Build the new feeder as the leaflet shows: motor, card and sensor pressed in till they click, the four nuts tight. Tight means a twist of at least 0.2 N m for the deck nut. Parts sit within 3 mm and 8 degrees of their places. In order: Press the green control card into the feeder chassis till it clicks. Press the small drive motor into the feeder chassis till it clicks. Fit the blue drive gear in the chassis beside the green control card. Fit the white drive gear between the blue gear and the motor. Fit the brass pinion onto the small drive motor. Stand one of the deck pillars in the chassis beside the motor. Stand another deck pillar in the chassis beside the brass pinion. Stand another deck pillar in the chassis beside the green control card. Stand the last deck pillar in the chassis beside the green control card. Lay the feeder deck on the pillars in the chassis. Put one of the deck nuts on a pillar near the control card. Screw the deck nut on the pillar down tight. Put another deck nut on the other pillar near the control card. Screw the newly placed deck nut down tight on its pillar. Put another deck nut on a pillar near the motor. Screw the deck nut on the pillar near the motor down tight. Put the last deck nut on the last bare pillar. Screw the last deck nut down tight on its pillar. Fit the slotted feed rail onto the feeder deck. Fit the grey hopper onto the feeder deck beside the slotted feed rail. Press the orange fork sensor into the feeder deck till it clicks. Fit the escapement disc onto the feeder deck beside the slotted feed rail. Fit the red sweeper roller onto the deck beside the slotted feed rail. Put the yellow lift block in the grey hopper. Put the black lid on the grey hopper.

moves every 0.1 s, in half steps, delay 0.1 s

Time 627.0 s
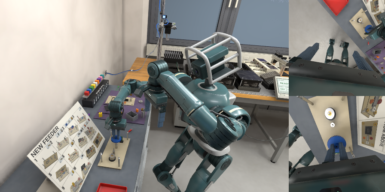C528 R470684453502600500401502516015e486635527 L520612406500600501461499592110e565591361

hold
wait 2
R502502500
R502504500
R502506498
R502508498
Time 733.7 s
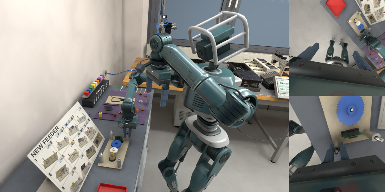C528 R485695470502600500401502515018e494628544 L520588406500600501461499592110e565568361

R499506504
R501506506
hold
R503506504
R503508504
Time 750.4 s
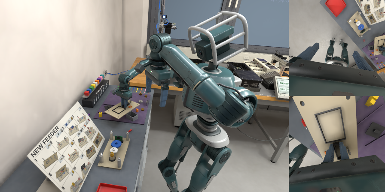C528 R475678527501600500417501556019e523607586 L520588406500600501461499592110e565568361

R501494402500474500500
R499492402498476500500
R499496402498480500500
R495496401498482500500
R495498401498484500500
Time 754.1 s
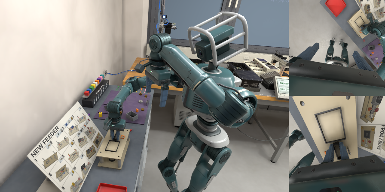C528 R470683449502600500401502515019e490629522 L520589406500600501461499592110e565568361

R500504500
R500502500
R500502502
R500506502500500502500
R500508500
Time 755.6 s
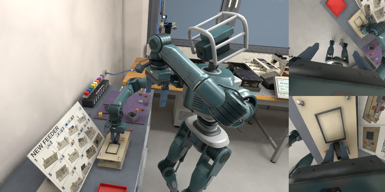C528 R470687449501600501401501515019e490630522 L520589406500600501461499592110e565568361

hold
R500500498
hold
R500504500500500500500
R500504500
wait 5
R500498500
hold
hold
hold
R500500500500500500515
R500500500500500500508
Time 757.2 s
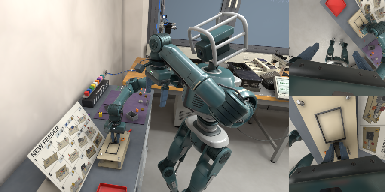C528 R470687449501600501401501515019e490630522 L520588406500600501461499592110e565568361

hold
hold
R500498500
R500492500
R500476500
R500452500
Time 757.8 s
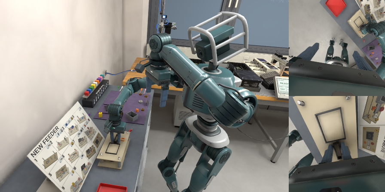C528 R470686449501600501401501515027e490630521 L520588406500600501461499592110e565568361

R498438511
R497442539
R497458568
R496480586
R496494596500500500511
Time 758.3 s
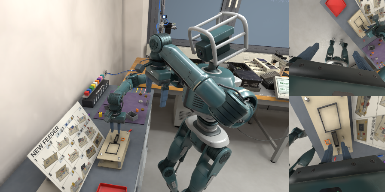C528 R469673457501600501401501515027e489624529 L520589406500600501461499592110e565568361

R497502598
R497504598500502498500
R496508596
R498512596
R499514598
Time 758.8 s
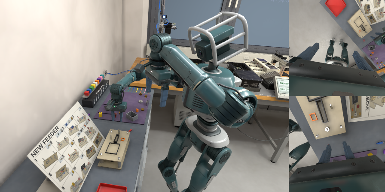C528 R468673483501600500401501516038e496622553 L520588406500600501461499592110e565568361

R497516598
R496518596
R498520594
R498520596
R496520596
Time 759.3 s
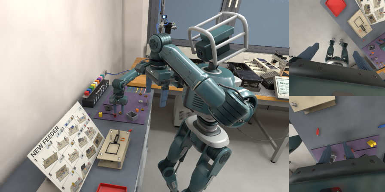C528 R468678509502600500401502516038e508617573 L520588406500600501461499592110e565568361

R496522596
R497522590
R496520584
R498520574
R498526553
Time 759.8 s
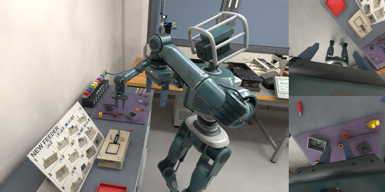C528 R467683534502600500401502516038e520609584 L520588406500600501461499592110e565568361

R498530533
R499528516
R502524508
R500516502
R500508500
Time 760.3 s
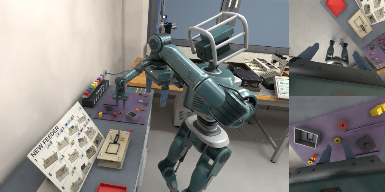C528 R467691542502600500401502516038e523608585 L520588406500600501461499592110e565568361

hold
hold
hold
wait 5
R500504500500500500495
R498510500
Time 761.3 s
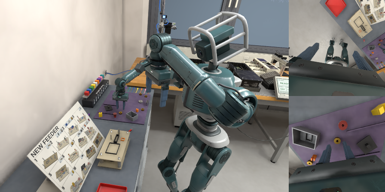C528 R467692542502600500401502516038e523609585 L520588406500600501461499592110e565568361

R498518500
R498522500
R498526500
R498526500
R500522500
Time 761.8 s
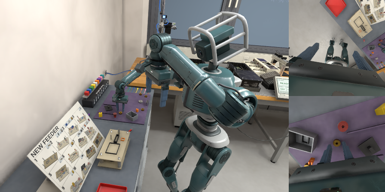C528 R466697542502600500401502516033e521611584 L520588406500600501461499592110e565568361

R500518500
R500514500
R500510500
R500506500
hold
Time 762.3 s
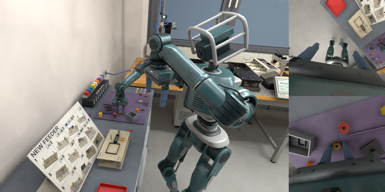C528 R466701542502600500401502516033e520613583 L520588406500600501461499592110e565568361

hold
R500500500500500500467
hold
hold
hold
hold
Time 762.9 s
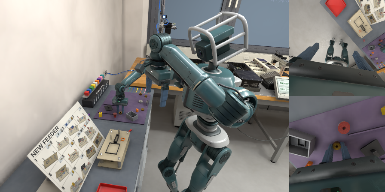C528 R466701542502600500401502516024e520613583 L520588406500600501461499592110e565568361

hold
R498490500
R498476500
R500456498500498500500
R503440493500496500500
R510438476500486500500
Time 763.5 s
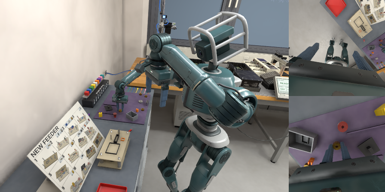C528 R466696542502600500401502515024e521611584 L520588406500600501461499592110e565568361

R516442456500474500500
R520460447500468500500
R519472443500466500500
R521478441500466498500
R521478443500466498500
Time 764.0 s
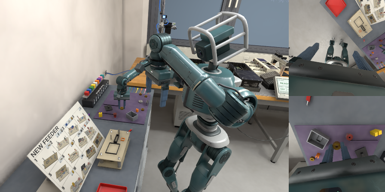C528 R471683530501600501401501489024e521609584 L520588406500600501461499592110e565568361

R521480441500466500500
R519482441500466500500e476510480
R519484441500466498500e471510477
R519484439500466500500
R518486437500466500500
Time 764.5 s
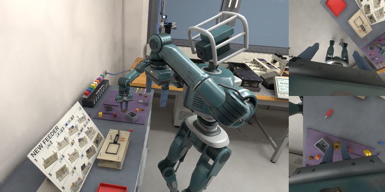C528 R477678514501600501409502458024e515612579 L520589406500600501460499592110e565568361

R516488436500468498500
R518492433500466498500
R515494432500466500500
R516498434500466500500
R515498432500466500500
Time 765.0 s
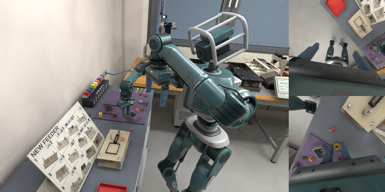C528 R481675496501600502427502432024e505618569 L520588406500600501461499592110e565568361

R513500432498466500500
R513500430498466500500
R512502435500470500500
R511502443500474500500
R509504451500476500500
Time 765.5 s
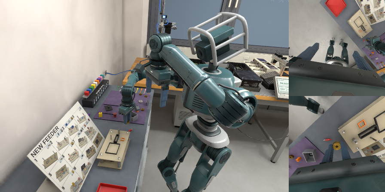C528 R485675479501600502451502413024e497623554 L520588406500600501461499592110e565568361

R507504462498482500500
R505508473498488500500
R503514483500494500500
R502514491
R501508496
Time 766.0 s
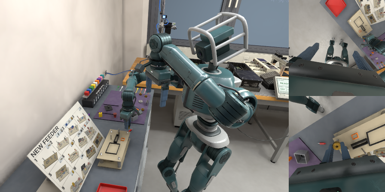C528 R486678471501600502462502407024e493626545 L520588406500600501461499592110e565568361

hold
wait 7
R498502500
R498506500
R500508498
R500508498
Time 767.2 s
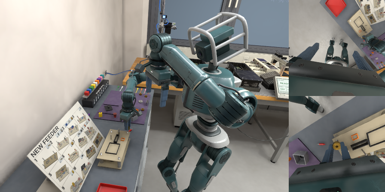C528 R486679471501600502462502408024e494626545 L520588406500600501461499592110e565568361

R498508500
R498510500
R498510500
R500508498
R500508498
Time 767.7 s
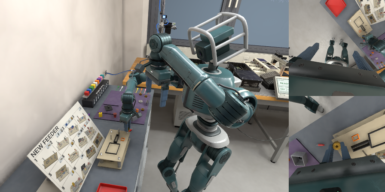C528 R486681470501600502462502408024e494627545 L520588406500600501461499592110e565568361

R500508500
R500506500
R500506500
R500506500
R502506500
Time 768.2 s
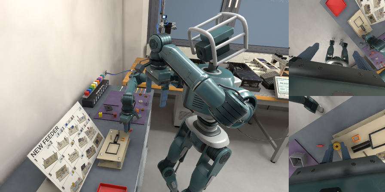C528 R486683470501600502462502408024e494628545 L520588406500600501461499592110e565568361

R500500500
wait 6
R502502500
hold
R502504500
hold
hold
R502506500
R502504500500530500500
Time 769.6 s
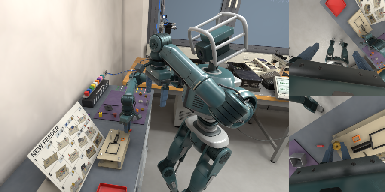C528 R486684470500600502462502408024e494628545 L520588406500600501461499592110e565568361

R502504500500568500500
R500504500500588500500
R500500498500592500500
R500500498500594500500
R500502498498594502500
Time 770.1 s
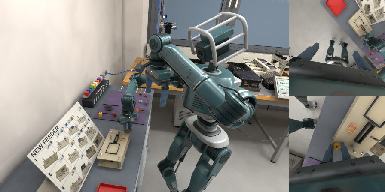C528 R486684470502600502413502451024e495631544 L520588406500600501461499592110e565568361

R500504498498594502500
R500504498500592500500
R500504498500594500500
R500502498500594502500
R500504500500594502500
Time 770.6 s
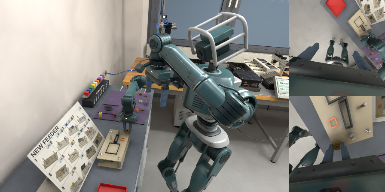C528 R485685469502600500407501536023e497635544 L520588406500600501461499592110e565568361

R500504500500592500500
R500506500500594500500
R500504500500594500500
R500504500500592500500
R502504500500592500500
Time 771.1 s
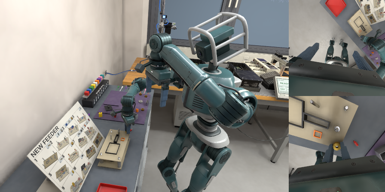C528 R484685470501600499460501592023e499639543 L520588406500600501461499592110e565568361

R502504498500594502500
R502504498500594502500
R502504498500594500500
R502504498500592500500
R502504498498592500500
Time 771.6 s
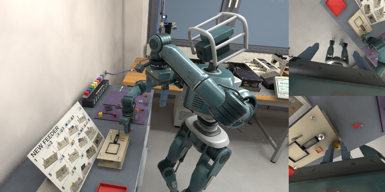C528 R484685471499600500552501585023e501644542 L520588406500600501461499592110e565568361

R501504496498592500500
R501502496500592500500
R499504496500562500500
R499502496498524500500
hold
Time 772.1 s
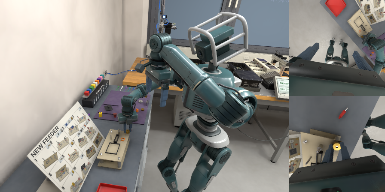C528 R485685471499600501595501531023e504650540 L520588406500600501461499592110e565568361

hold
R500500500500500500500
hold
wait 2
R500500498500500500514
R500500498500500500511
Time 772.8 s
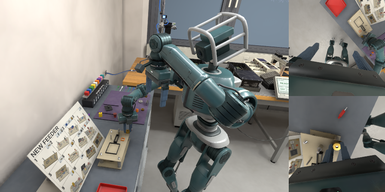C528 R485685471499600501595501530023e505650540 L520588406500600501461499592110e565568361

hold
hold
R500500500500488500500
R500502500498450500500e484472513
R500504498498416500500e477460517
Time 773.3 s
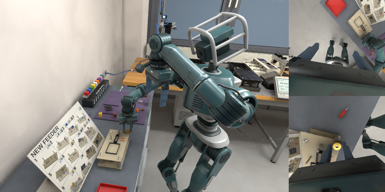C528 R485685471499600500593501538034e504650540 L520588406500600501461499592110e565568361

R500502500500400500500
R500500500500398498500
R500500500500396498500
R500500500500396500500
R500500500500396500500
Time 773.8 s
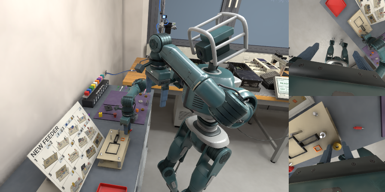C528 R484686470500600499525501597034e500641543 L520588406500600501461499592110e565568361

R500500500500398500500
R500500500500396498500
R500500500500396498500
R500502500500396500500
R500502500500398500500
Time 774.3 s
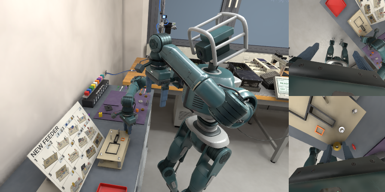C528 R485686469501600500434501575034e497636544 L520588406500600501461499592110e565568361

R500500500500396500500
R500500500500396498500
R500500500500396498500
R498500500500398500500
R500500500498396500500
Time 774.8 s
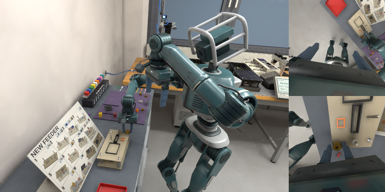C528 R486686469502600501401502488034e495632544 L520588406500600501461499592110e565568361

R500500500500406498500
R500500500500442498500
R500500498500480500500
hold
hold
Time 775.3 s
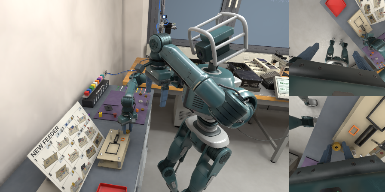C528 R486686470501600501421502438034e494629544 L520588406500600501461499592110e565568361

hold
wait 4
R500500502500500500466
R503500504
hold
hold
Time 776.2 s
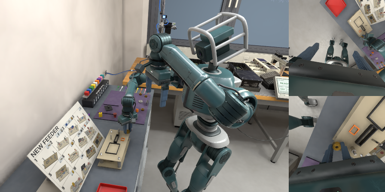C528 R486686470501600501421502439025e495629545 L520588406500600501461499592110e565568361

hold
hold
R500500500500500500504
hold
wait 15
R500500500500506500500
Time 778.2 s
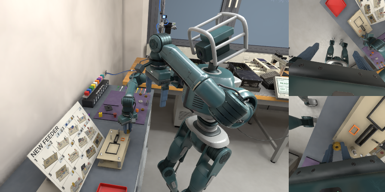C528 R486686470501600501421502439024e495629545 L520588406500600501461499592110e565568361

R500500500500518500500
R500500500500528500500
R500500500500532500500
R500500500500532500500
R500500500500530500500
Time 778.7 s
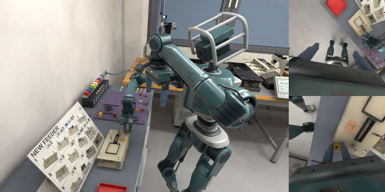C528 R486686470501600501410502457024e495630545 L520588406500600501461499592110e565568361

R500500500500530500500
R500500500500532500500
R500500500500532500500
R500500500500530500500
R500500500500530500500
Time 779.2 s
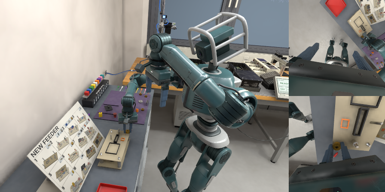C528 R486686470502600501401502484024e495631545 L520588406500600501461499592110e565568361

R500500500500532500500
R500500500500530500500
R500500500500530500500
R500500500500530500500
R500500500500530500500
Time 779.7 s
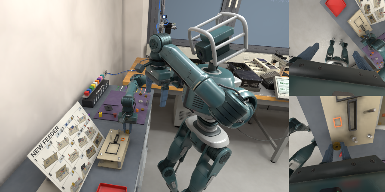C528 R486686470502600500401502513024e496633545 L520588406500600501461499592110e565568361

R500500500500530500500
R500500500500532500500
R500500500500524500500
R500500500500512500500
hold
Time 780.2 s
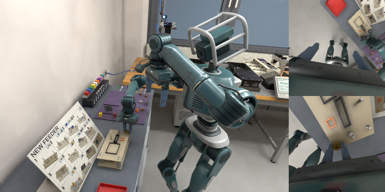C528 R485686470502600500407502537024e496634545 L520588406500600501461499592110e565568361

hold
R500500500500504500500
R500500500500532500500
R500500500500562502500
R500500500500574502500
